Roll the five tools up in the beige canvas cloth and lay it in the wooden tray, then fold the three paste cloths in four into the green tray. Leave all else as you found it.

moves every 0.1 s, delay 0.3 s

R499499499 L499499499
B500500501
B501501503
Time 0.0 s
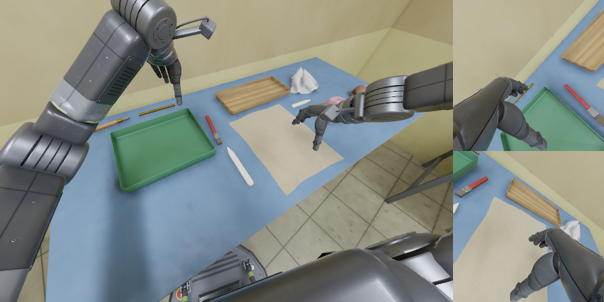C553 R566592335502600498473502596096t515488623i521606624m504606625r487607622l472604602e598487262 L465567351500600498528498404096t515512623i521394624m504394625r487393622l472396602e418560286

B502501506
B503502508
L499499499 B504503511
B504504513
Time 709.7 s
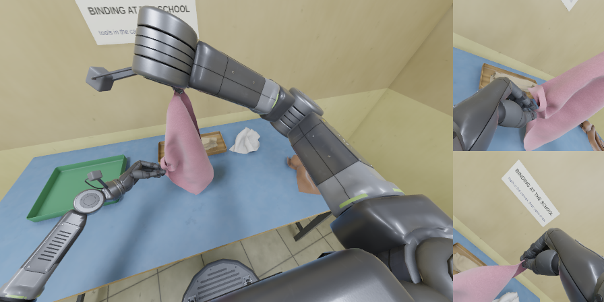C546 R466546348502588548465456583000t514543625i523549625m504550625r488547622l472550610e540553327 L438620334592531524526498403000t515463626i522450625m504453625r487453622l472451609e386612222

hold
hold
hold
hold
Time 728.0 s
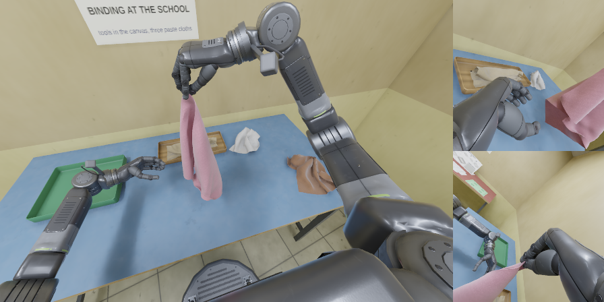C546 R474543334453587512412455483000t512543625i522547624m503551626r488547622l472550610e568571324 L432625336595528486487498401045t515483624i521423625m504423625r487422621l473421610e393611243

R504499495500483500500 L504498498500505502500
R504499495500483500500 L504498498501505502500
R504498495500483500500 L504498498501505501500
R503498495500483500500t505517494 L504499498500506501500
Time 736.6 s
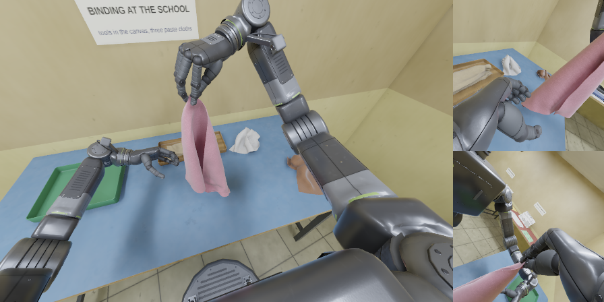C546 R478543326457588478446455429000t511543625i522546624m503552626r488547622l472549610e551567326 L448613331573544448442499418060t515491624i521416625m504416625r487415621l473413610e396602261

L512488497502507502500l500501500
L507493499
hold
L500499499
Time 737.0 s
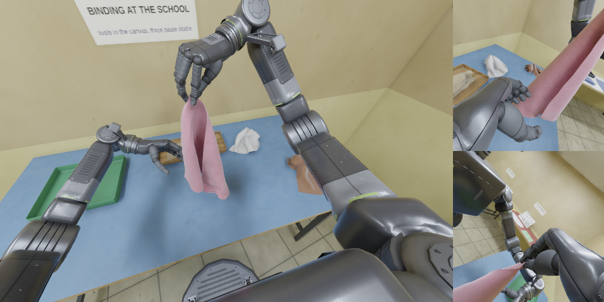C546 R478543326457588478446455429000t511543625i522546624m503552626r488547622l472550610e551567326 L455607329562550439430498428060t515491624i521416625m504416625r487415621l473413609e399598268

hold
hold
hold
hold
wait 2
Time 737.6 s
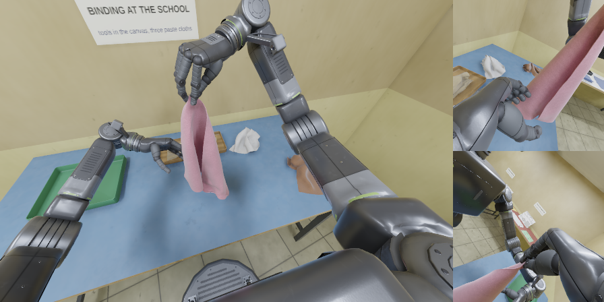C546 R478543326457588478446455429000t511543625i522546624m503552626r488547622l472550610e551567326 L455606330561550438430498429060t515491624i521416625m504416625r487415621l473413609e399597268

hold
hold
hold
hold
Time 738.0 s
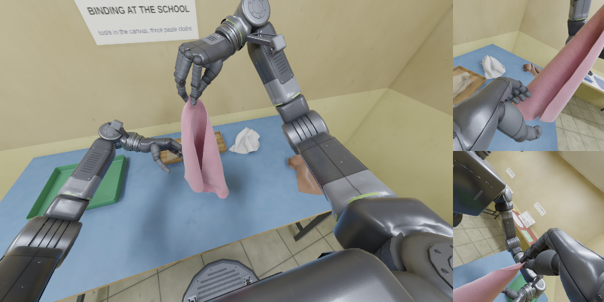C546 R478543326457588478446455429000t511543625i522546624m503552626r488547622l472549610e551567326 L455606330561550438430498429060t515491624i521416625m504416625r487415621l473413609e399597268

hold
hold
hold
hold
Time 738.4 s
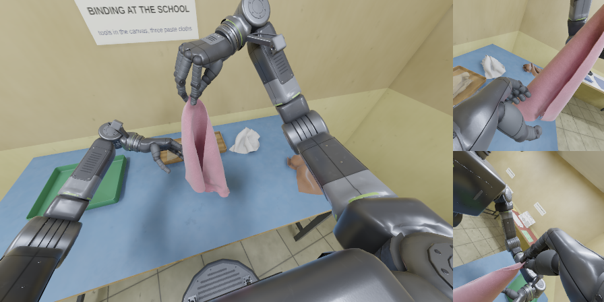C546 R478543326457588478446455429000t511543625i522546624m503552626r488547622l472549610e551567326 L455606330561550438430498429060t515491624i521416625m504416625r487415621l473413609e399597268

hold
hold
hold
hold
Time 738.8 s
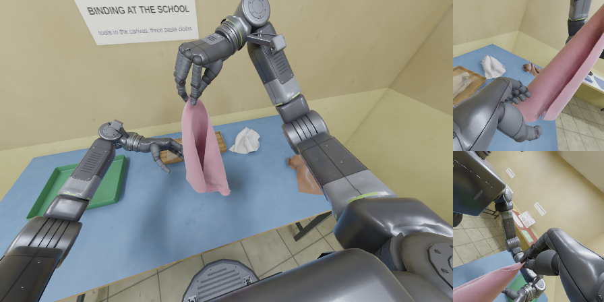C546 R478543326457588478446455429000t511543625i522546624m503552626r488547622l472549610e551567326 L455606330561550438430498429060t515491624i521416625m504416625r487415621l473413609e399597268

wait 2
L506503492t500498500i500503500m500502500r500502500l500503500
L511508486t500492500i500508500m500508500r500508500l500508500
L515512481t500488500i500512500m500512500r500512500l500511500
L515512482t500497500i500501500m500501500r500506500l500504500
L515512482t501493499i500503500m500501500r500505500l500504500
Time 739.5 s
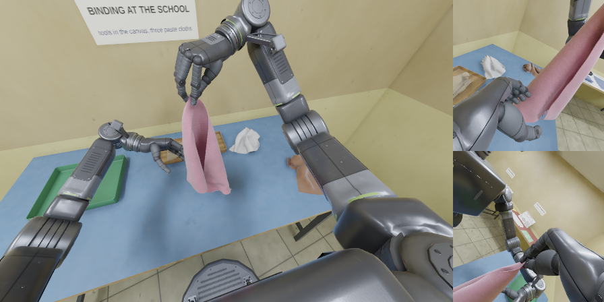C546 R478543326457588478446455429000t511543625i522546624m503552626r488547622l472550610e551567326 L456607328561550438430498429058t515490624i521417625m504417625r487416621l473415609e399599266

L513510484t500498500i500503500m500503500
L509506489t500496500i500505500m500505500
L504502495t500501500i499500500m501500500r500502500l500502500
Lt500494499i500503500m500501500r500504500l500504500
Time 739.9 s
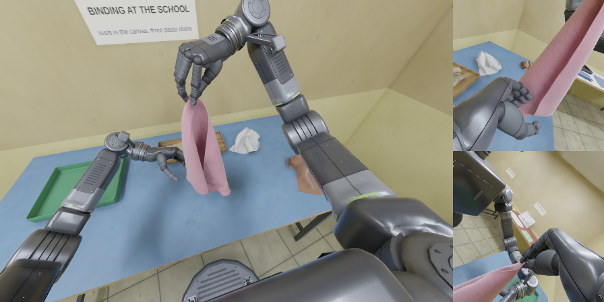C546 R478543326457588478446455429000t511543625i522546624m503552626r488547622l472550610e551567326 L462612321561550439430498429043t515481624i521423625m504422625r487426621l473423609e398604261

Lt500499500i500501500r500500501l500501500
Lt500496500i500503500r500503500l500504500
Lt500502500i500499500r500498500l500498500
Lt500501500i500499500m500501500
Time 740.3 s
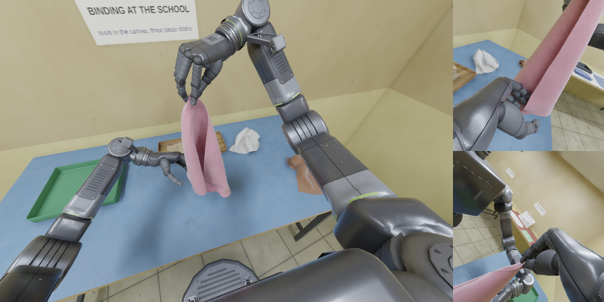C546 R478543326457588478446455429000t511543625i522546624m503552626r488547622l472549610e551567326 L463613320561550439430498429036t515478624i521428625m504426625r487429621l472427609e398605260

hold
hold
hold
hold
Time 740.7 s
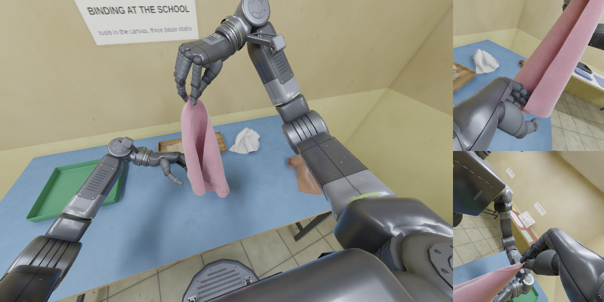C546 R478543326457588478446455429000t511543625i522546624m503552626r488547622l472550610e551567326 L463613320561550438430498429035t515478624i521428625m504427625r487428621l472426609e398605260

hold
hold
hold
hold
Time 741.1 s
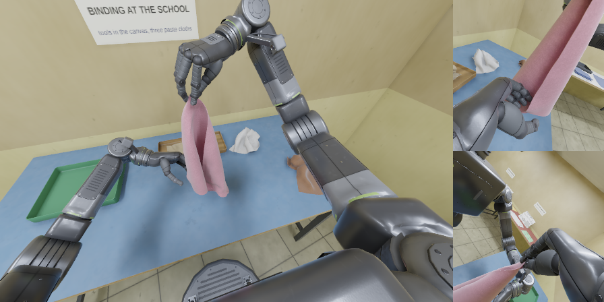C546 R478543326457588478446455429000t511543625i522546624m503552626r488547622l472549610e551567326 L463613320561550438430498429035t515478624i521428625m504428625r487427621l472425609e398605260

hold
hold
hold
hold
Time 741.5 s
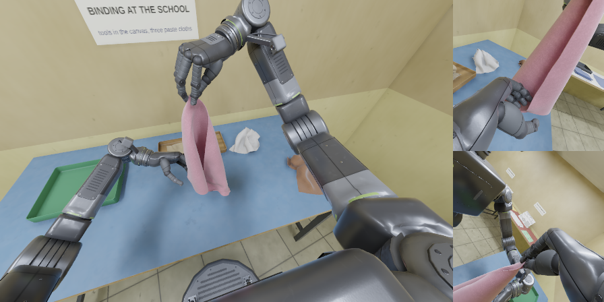C546 R478543326457588478446455429000t511543625i522546624m503552626r488547622l472549610e551567326 L463613320561550438430498429035t515478624i521428625m504428625r487427621l472425609e398605260

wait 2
Lt500496500i500505500m500505500r500505500l500505500
hold
Lm500505500r500505500l500505500
Lt500497500i500505500m500505500r500505500l500505500
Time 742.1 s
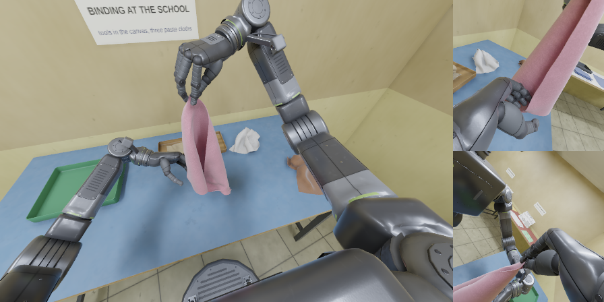C546 R478543326457588478446455429000t511543625i522546624m503552626r488547622l472549610e551567326 L463613320561550438430498429035t515478624i521428625m504428625r487428621l472426609e398605260

Lt500497500m500505500r500505500l500505500
Lt500497500i500505500m500505500r500505500l500505500
Lt500497500i500505500m500505500r500505500l500505500
Lt500497500i500505500m500505500r500505500l500505500
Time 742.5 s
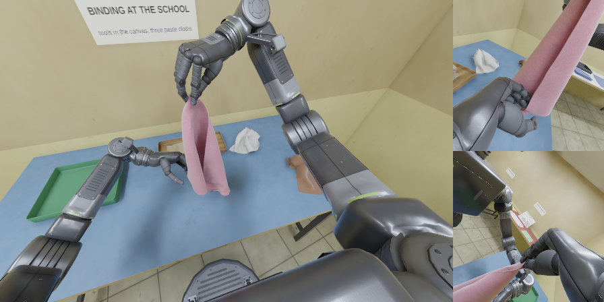C546 R478543326457588478446455429000t511543625i522546624m503552626r488547622l472550610e551567326 L463613320561550438430498429024t515474624i521434625m504435625r487434621l472432609e398605260

Lt500496500i500505500m500505500r500505500l500505500
Lt500496500i500505500m500505500r500505500l500505500
Lt500496500i500505500m500505500r500505500l500505500
Lt500496500i500505500m500505500r500505500l501505500
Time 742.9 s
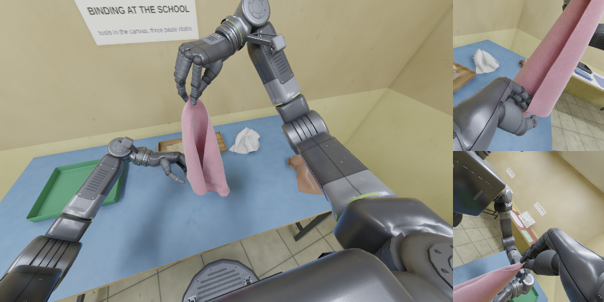C546 R478543326457588478446455429000t511543625i522546624m503552626r488547622l472550610e551567326 L463613320561550438430498429016t515471624i521439625m504440625r487440622l472438609e398605260

Lt500496500i500505500m500505500r500505500l501505500
Lt500496500i500506500m500505500r500505500l500505500
Lt499496500i500506499m500505500r500505500l500505500
Lt499496500i500506499m500505500r500504500l500504500
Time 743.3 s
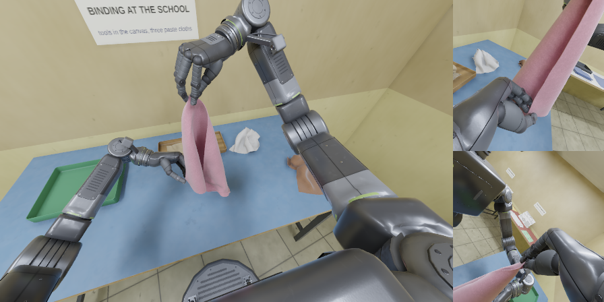C546 R478543326457588478446455429000t511543625i522546624m503552626r488547622l472549610e551567326 L463613320561550438430498429004t516466624i521446626m504447625r487447622l472445609e398605260

Lt500494500
Lt500496499i500503499m500502499
Lt500489497i499505498m501505497
Lt501483495i499508497m501506497
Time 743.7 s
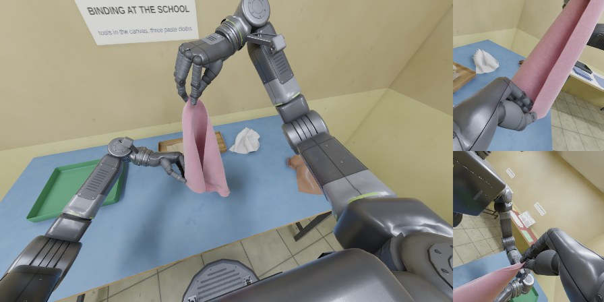C546 R478543326457588478446455429000t511543625i522546624m503552626r488547622l472549610e551567326 L463613320561550438430498429000t515465625i521450626m504451627r487452622l472450609e398605260

Lt501480493i499510496m501506497
hold
Li498510496
hold
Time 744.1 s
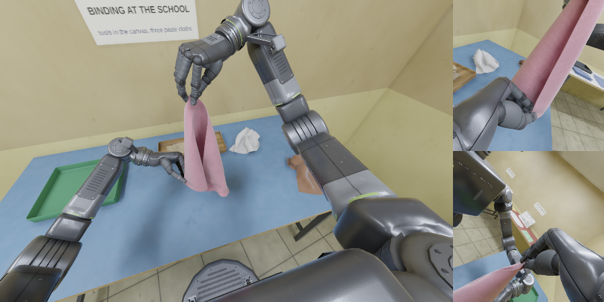C546 R478543326457588478445455429000t511543625i522546624m503552626r488547622l472549610e551567326 L463613320561550438430498429000t515464625i522451625m504452626r487453622l472451609e398605260

L497498502
L492496507
L487493511
L486493512
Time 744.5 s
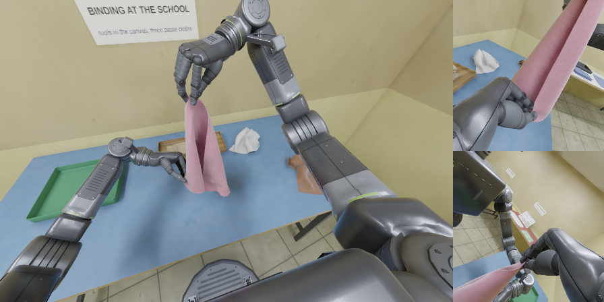C546 R478543326457588478445455429000t511543625i522546624m503552626r488547622l472549610e551568326 L463613320561550438430498429000t516463625i522450626m504453626r487453622l472451609e398605260

L486493512
L486492512
L490493510
L495496504
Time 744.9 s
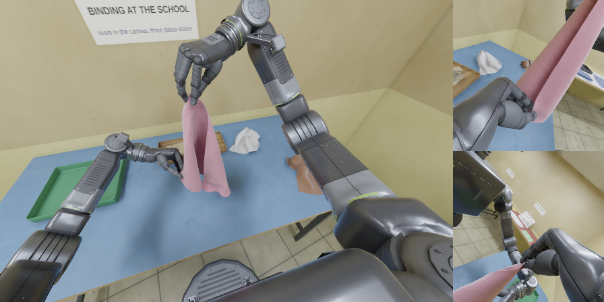C546 R478543326457588478446455429000t511543625i522546624m503552626r488547622l472549610e551567326 L459611324561550438430498429000t516463625i521450626m504453626r487453622l472451609e398603263

hold
hold
hold
hold
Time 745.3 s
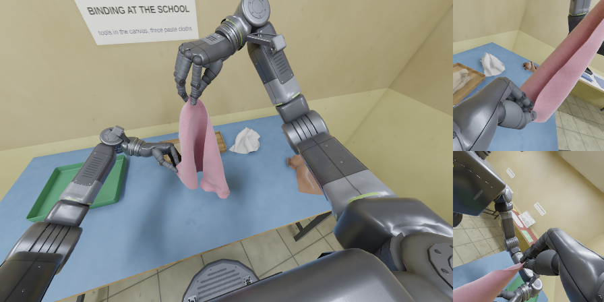C546 R478543326457588478446455429000t511543625i522546624m503552626r488547622l472550610e551567326 L455609328561550438430498429000t515463625i521450626m504454625r487453622l472451609e399600266

hold
hold
hold
hold
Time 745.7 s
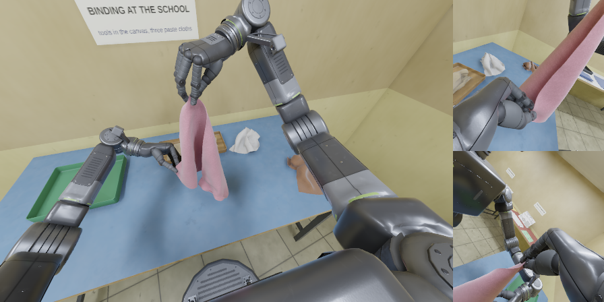C546 R478543326457588478446455429000t511543625i522546624m503552626r488547622l472550610e551567326 L455609327561550438430498429000t515463625i521450626m505454625r487453622l472451609e399600266

hold
hold
hold
hold
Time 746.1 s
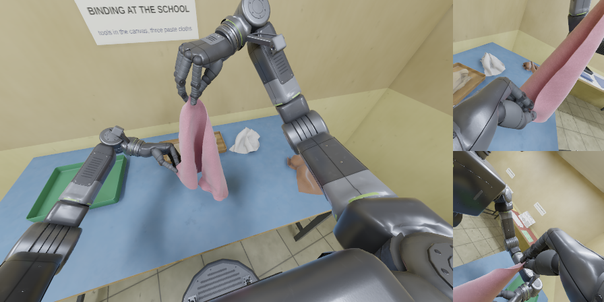C546 R478543326457588478446455429000t511543625i522546624m503552626r488547622l472550610e551567326 L455609327561550438430498429000t515463625i521450626m505454625r487453622l472451609e399600266

hold
hold
hold
hold
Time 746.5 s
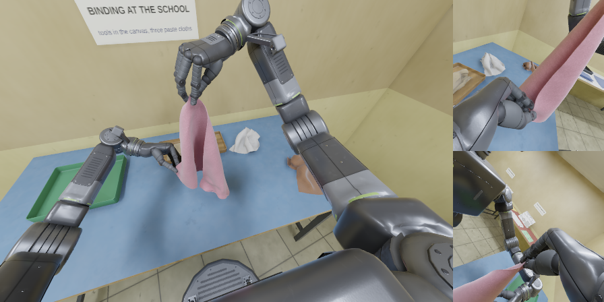C546 R478543326457588478446455429000t511543625i522546624m503552626r488547622l472550610e551567326 L455609327561550438430498429000t515463625i521450626m505454625r487453622l472451609e399600266

hold
hold
hold
hold
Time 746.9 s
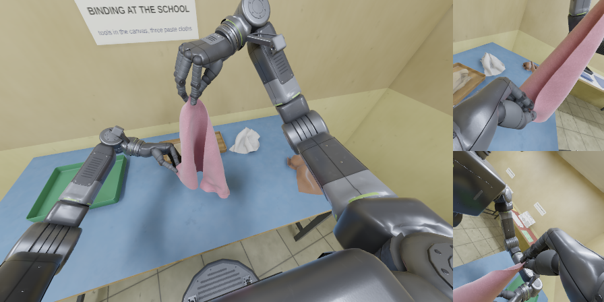C546 R478543326457588478446455429000t511543625i522546624m503552626r488547622l472550610e551567326 L455609327561550438430498429000t515462625i521450626m505454625r487453622l472451609e399600266

hold
hold
hold
hold
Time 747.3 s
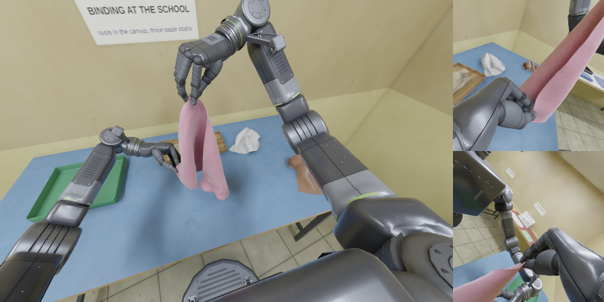C546 R478543326457588478446455429000t511543625i522546624m503552626r488547622l472550610e551567326 L455609327561550438430498429000t515462625i521450626m505454625r487453622l472451609e399600266

hold
hold
hold
hold
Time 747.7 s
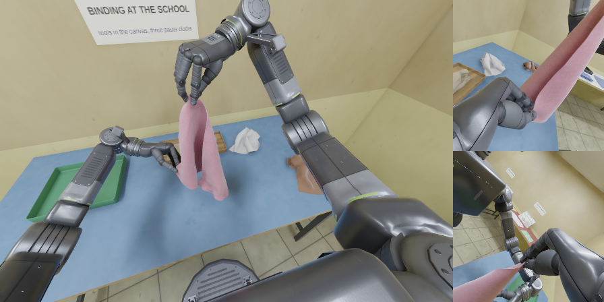C546 R478543326457588478446455429000t511543625i522546624m503552626r488547622l472550610e551567326 L455609327561550438430498429000t515462625i521450626m505454625r487453622l472451609e399600266

hold
hold
hold
hold
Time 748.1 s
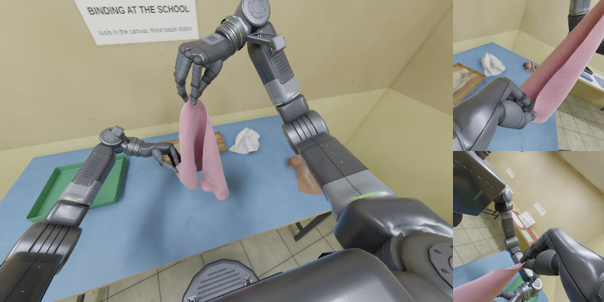C546 R478543326457588478446455429000t511543625i522546624m503552626r488547622l472550610e551567326 L455609327561550438430498429000t515462625i521450626m505454625r487453622l472451609e399600266

hold
hold
hold
hold
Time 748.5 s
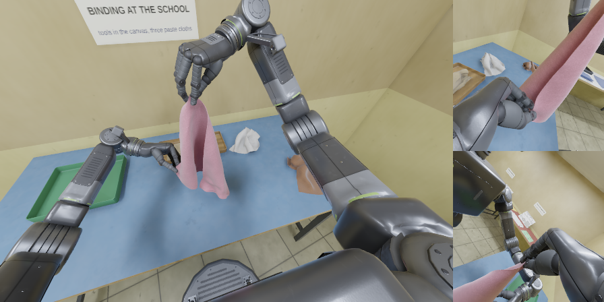C546 R478543326457588478446455429000t511543625i522546624m503552626r488547622l472550610e551567326 L455609327561550438430498429000t515462625i521450626m505454625r487453622l472451609e399600266

hold
hold
hold
hold
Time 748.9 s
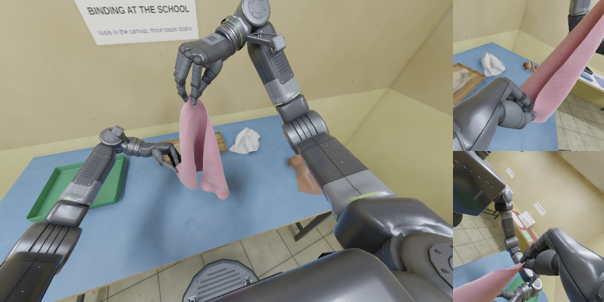C546 R478543326457588478446455429000t511543625i522546624m503552626r488547622l472550610e551567326 L455609327561550438430498429000t515462625i521450626m505454625r487453622l472451609e399600266

hold
hold
hold
hold
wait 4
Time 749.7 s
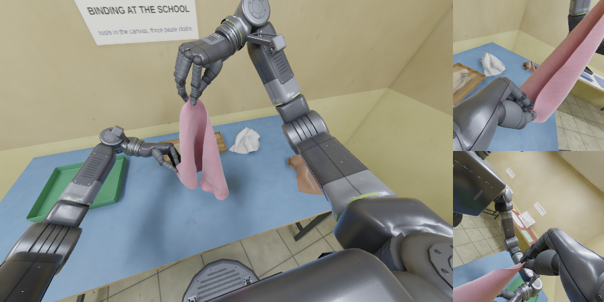C546 R478543326457588478446455429000t511543625i522546624m503552626r488547622l472550610e551567326 L455609327561550438430498429000t515462625i521450626m505454625r487453622l472451609e399600266

hold
hold
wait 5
R504503498503500499500 L498494505503500503500
R508506498506500498500 L496489510506500507500
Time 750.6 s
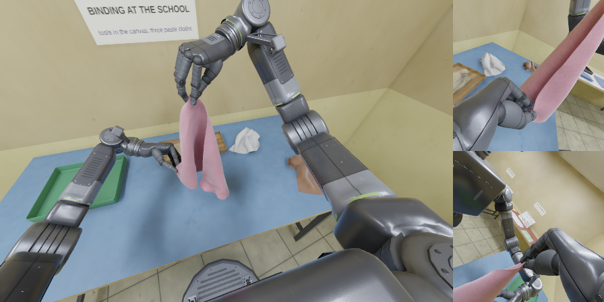C546 R478543326457588478446455429000t511543625i522546624m503552626r488547622l472549610e551567326 L455609327561550438430498429000t515462625i521450626m505454625r487453622l472451609e399600266

R513510499509501497500 L495483516510499511500
R517513499510501496500e519501499 L495482520513499514500
R518515499512502495500e525498499 L494479522515499515500e495473515
R518515499512501495500e528494498 L494479522514499515500
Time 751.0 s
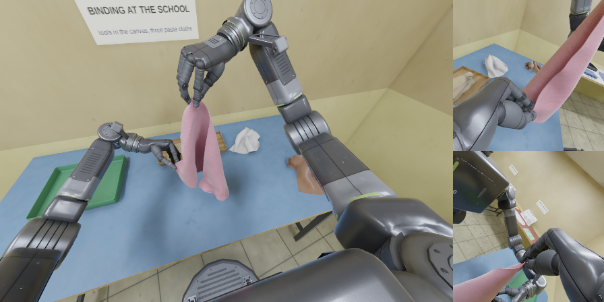C546 R481545326459590484444461427000t511543625i522546624m503552626r488547622l472550610e554568326 L454607331557559442430498429000t515462625i521450626m505454625r487453622l472451609e398596269

R517514499512501496500e525496497 L492479521514499515500
R517514499512501496500 L492480521514499515500
R516514499512502496500 L493480521515499516500
R517515499511502497500 L494480522515499516500
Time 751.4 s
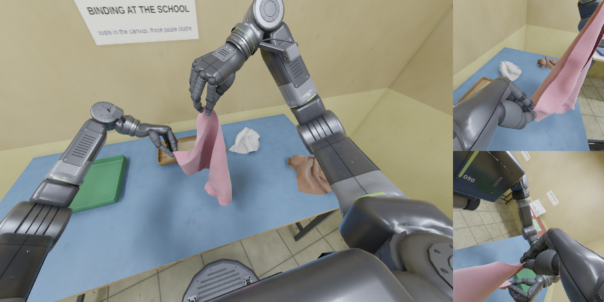C546 R487551327464593497441475423000t511543625i522546624m503552626r488547622l472549610e561567325 L451601340545577455431498427000t515462625i521450626m505454625r487453622l472451609e397588273

R516517499511501500500 L498480522514498515500
R516518499511501503500 L502482522514498515500
R516519499510501505500 L506482523514498516500
R516520499510501507500 L506483523514499516500
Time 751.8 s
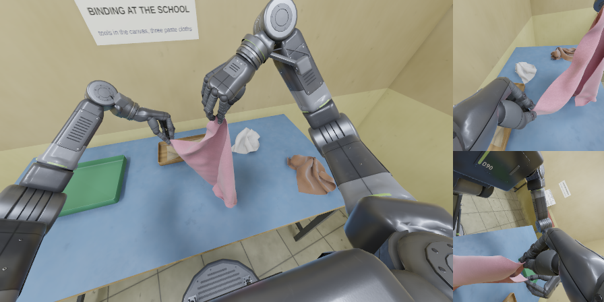C546 R493558328468594513438490422000t511544625i522546624m503552626r488547622l472549610e570568324 L447595350528592472433498426000t515462625i521450626m505454625r487453622l472451609e397579278

R516521500510501508500 L506483524514499516500
R515521500510501508500 L506484524514499516500
R514520500510501508500 L506483524514498516500
R513520500510501508500 L505484523514498515500
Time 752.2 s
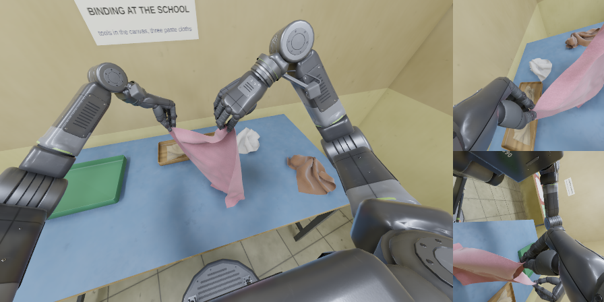C546 R500567328460587528438497422000t511544625i522546624m503552626r488547622l472549610e582577317 L448588362505600492435498424000t515462625i521450626m505454625r487453622l472451609e401569283

R512518500508501507500 L505485521513499514500
R510515499507501506500 L505488517511499512500
R507511499505501504500 L504490513508499509500
R505508498504500503500 L501494508505499506500
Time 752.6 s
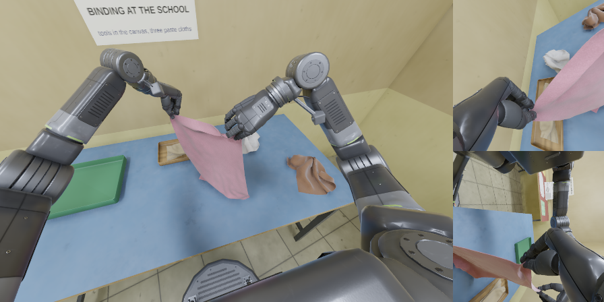C546 R505575330452578540437501423000t511544625i522547624m503552626r488547622l472549610e592585308 L449582372484598510437498422000t515462625i521450626m505454625r487453622l472451609e406563288

R502504498 L499496504503500503500
hold
L497499499
hold
